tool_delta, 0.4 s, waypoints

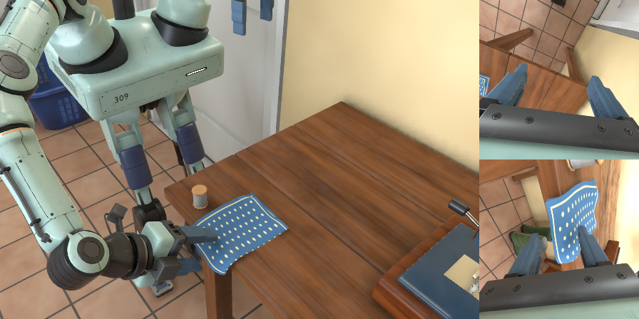R -68 590 460, 67 55 50, 44 -84 33, 56. L 31 355 905, 0 100 0, 60 0 80, 91. Camera 591, 0 64 77, 100 0 0

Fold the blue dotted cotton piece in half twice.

R500513520498500500484 L500500500
